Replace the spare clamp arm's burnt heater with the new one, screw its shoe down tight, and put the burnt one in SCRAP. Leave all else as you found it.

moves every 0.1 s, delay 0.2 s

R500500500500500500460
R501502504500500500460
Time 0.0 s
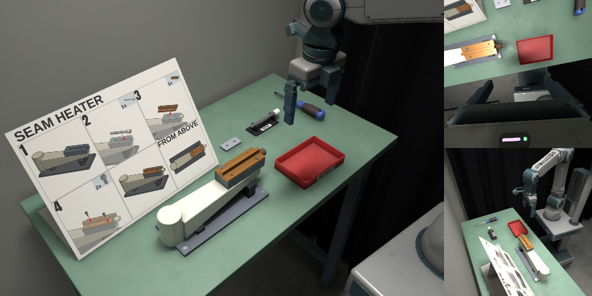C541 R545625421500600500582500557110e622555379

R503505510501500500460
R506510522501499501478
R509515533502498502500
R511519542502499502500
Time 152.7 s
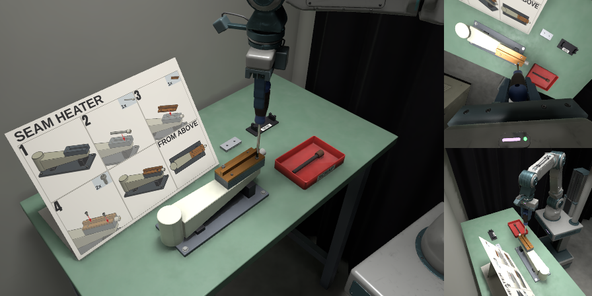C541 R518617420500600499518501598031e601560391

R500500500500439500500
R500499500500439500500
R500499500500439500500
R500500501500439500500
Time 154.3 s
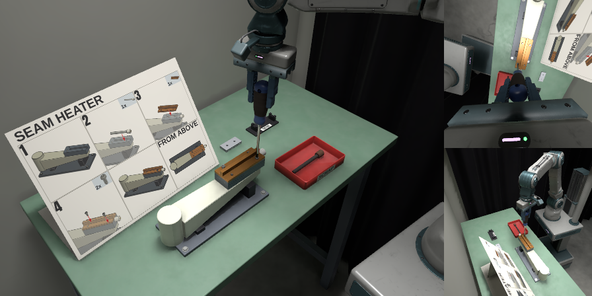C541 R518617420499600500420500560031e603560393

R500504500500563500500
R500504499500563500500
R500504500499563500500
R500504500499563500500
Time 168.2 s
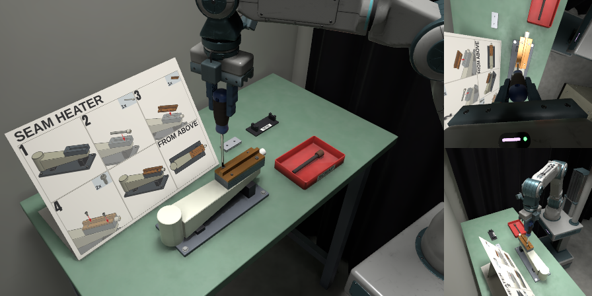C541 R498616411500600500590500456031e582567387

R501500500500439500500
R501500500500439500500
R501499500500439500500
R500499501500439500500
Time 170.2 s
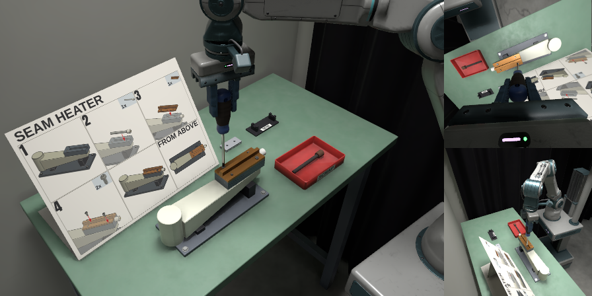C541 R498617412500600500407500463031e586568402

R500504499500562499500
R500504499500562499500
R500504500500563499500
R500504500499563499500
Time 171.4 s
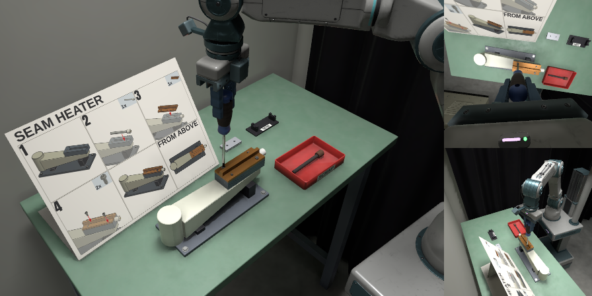C541 R499617412499600500565500576031e584567391

R499504499500563500500
R500504499500563500500
R499504500499562500500
R499504500499562500500
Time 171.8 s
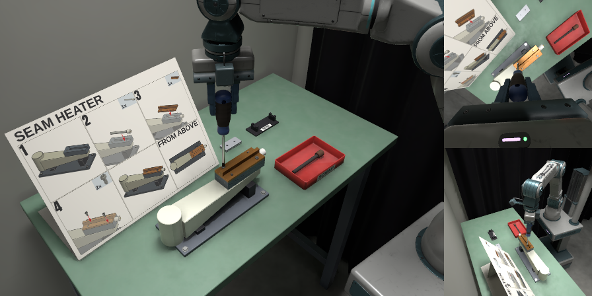C541 R499617412500600501600500497031e583567388

R499503500500562500500
R499503500500559500500
R499503500500538500500
R499503500500515500500
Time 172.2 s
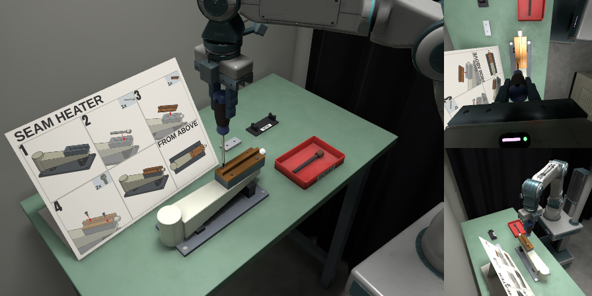C541 R499617411500600501561501421031e582567386

hold
hold
R500500500500513500500
R500497500500520500500
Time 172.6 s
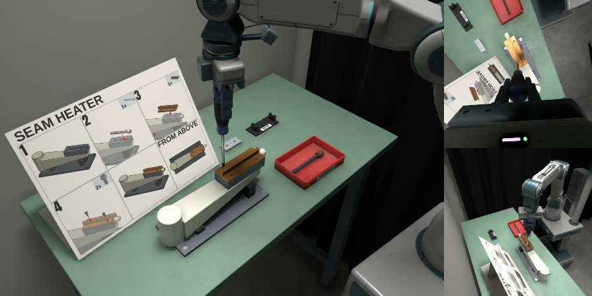C541 R498617411500600501532501405031e582567385

R500496500500494500500
R501497500500460500500
R501499501500443500500
R500500500500440500500
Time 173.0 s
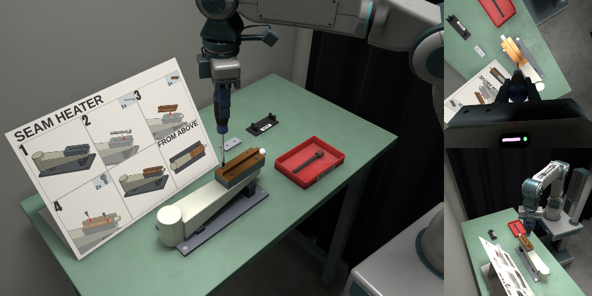C541 R498616411500600500524500403031e581567384

R500500500500439500500
R500500500499439500500
R501499500499439500500
R500499500500439500500
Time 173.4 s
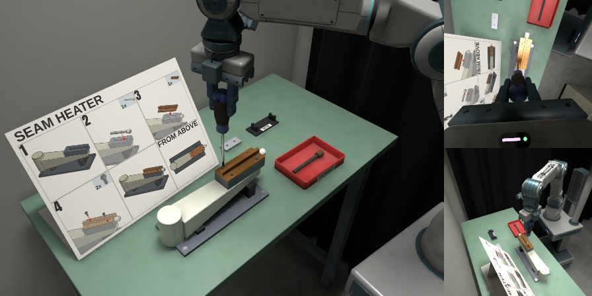C541 R499616412500600501589501455031e582567387

R500499500500439500500
R500500500500439500500
R501500500500439500500
R501500500500439500500
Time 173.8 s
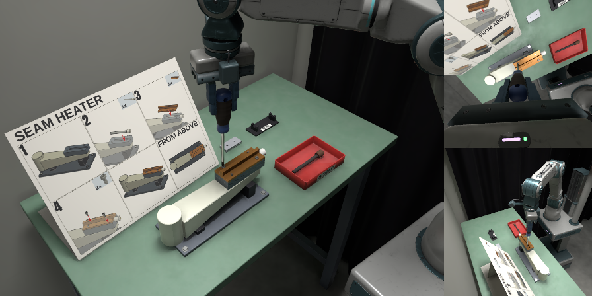C541 R499616412500600500591500542031e583567390

R501499500500439500500
R500500501500439500500
R500500500500439500500
R500500500500439500500
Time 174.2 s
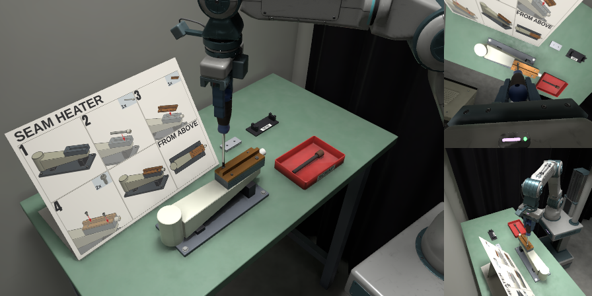C541 R499616412500600500524500597031e584567393

R500500500500439500500
R500500500500440500500
R500500500500440500500
R500499501500439500500
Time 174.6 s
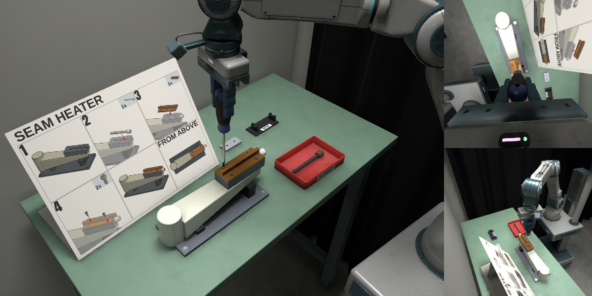C541 R498616412500600500439501579031e585568397

R500499501500439500500
R500500500500441500500
R500504500500451500500
R500506500500468500500
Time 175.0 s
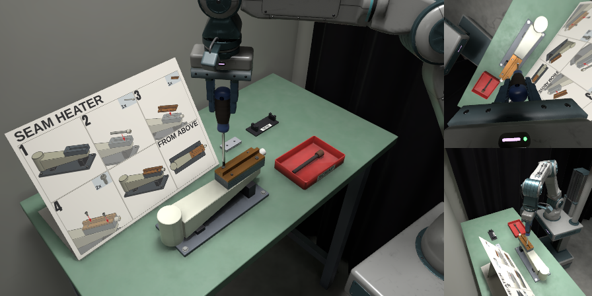C541 R498616412501600500400501503031e585568400

R500505500500505500500
R501505500499541500500
R501504500500558500500
R500504500500562499500
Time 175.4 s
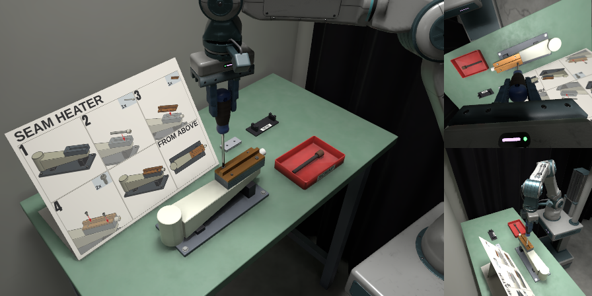C541 R498617412500600500407500463031e585569402

R499504500499562499500
R500504500499562499500
R500504499500562500500
R500504499500562499500
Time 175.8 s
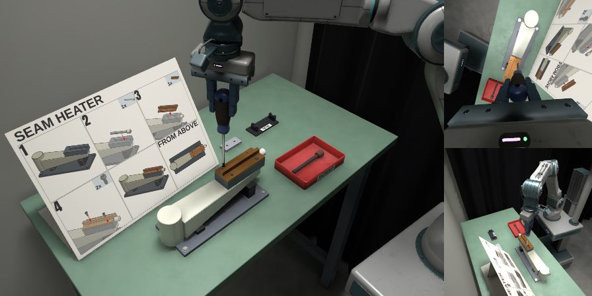C541 R498617412500600500411500547031e585568398

R499504499499563499500
R500504499499563500500
R500504499500562500500
R500504499499562500500
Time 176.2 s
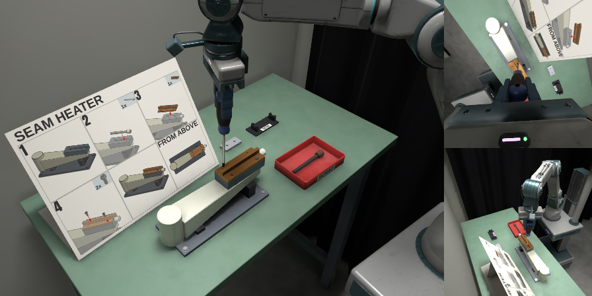C541 R499617412500600500481500598031e584567395

R499504500499562500500
R500504499499562500500
R499504499500563500500
R499504499499563500500
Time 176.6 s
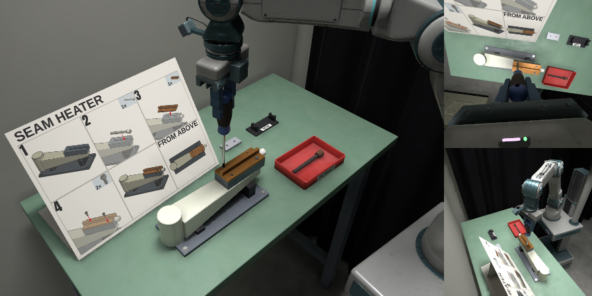C541 R499617412499600500564500576031e584567392

R499504500499562500500
R499504500499562500500
R499504500500562500500
R499504500500562500500
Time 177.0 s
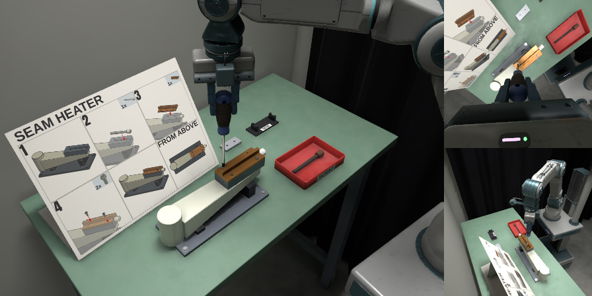C541 R499617412499600500600501497031e583567389

R499504500500562500500
R499504500500559500500
R499504500500538500500
R500504500500515500500
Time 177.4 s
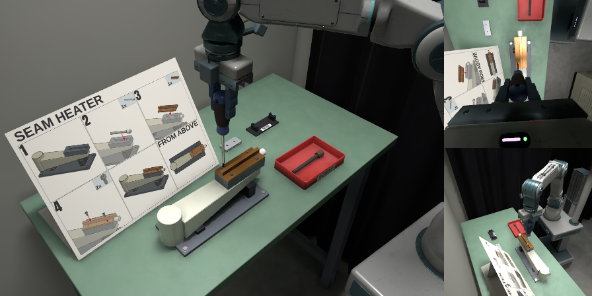C541 R499617411500600501561501421031e582567386

hold
hold
R499500501500513499500
R499497501500520499500
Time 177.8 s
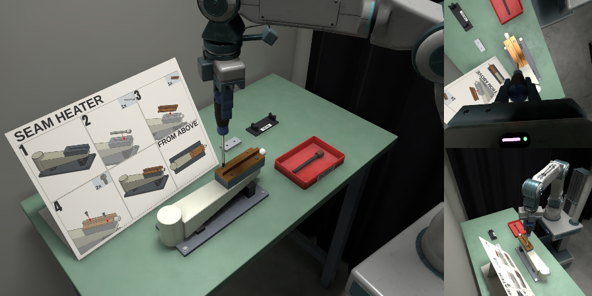C541 R499617411500600501531501405031e582567385

R500496500500494500500
R501497500500460501500
R501499500500443500500
R500500500500440500500
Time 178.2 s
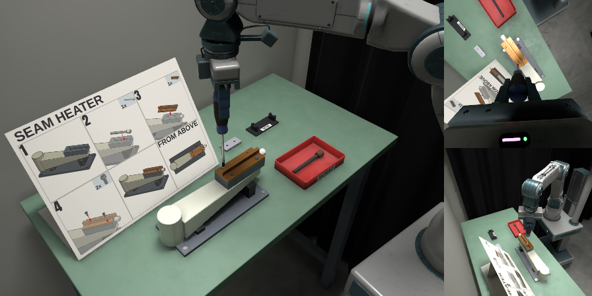C541 R498617411500600501524500403031e581567384

R500500499500439500500
R501499500499439500500
R500500500500439499500
R500500500500439500500
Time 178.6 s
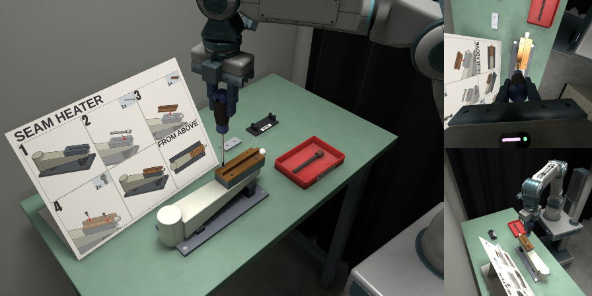C541 R499616411499600501589501455031e583567387

R501500500500439500500
R501499501500439500500
R501499500500439500500
R500500500500439499500
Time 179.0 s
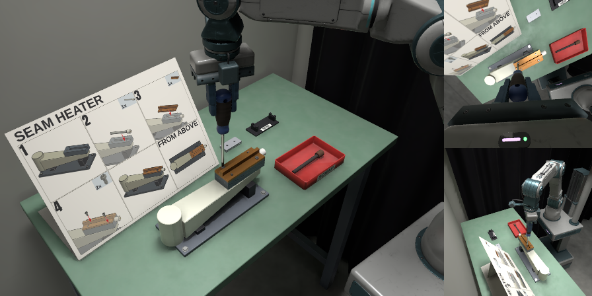C541 R499616412500600500591500542031e583567390

R501500500500439499500
R500500500500439500500
R500500501499439500500
R500500501500439500500
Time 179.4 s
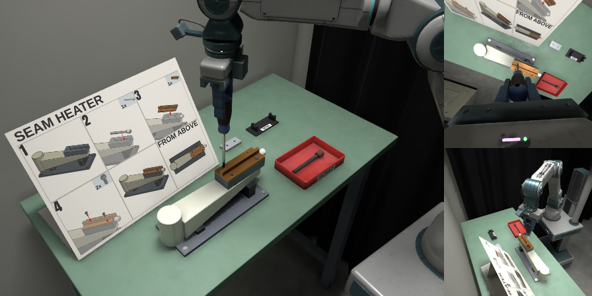C541 R499616412500600500524500597031e584567393

R500500501500439500500
R500499499500439500500
R500499500500439500500
R500500500500439500500
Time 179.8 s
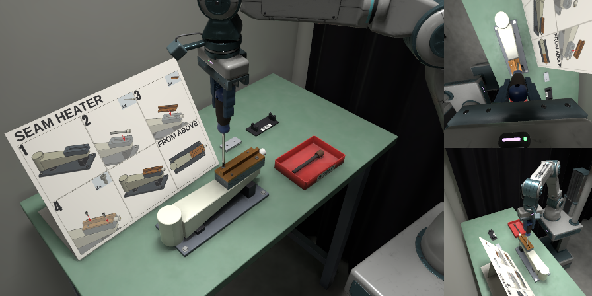C541 R498616412500600500439500579031e585568397

R500500500500439500500
R500500499499442500500
R500503500499452500500
R500506500500468500500
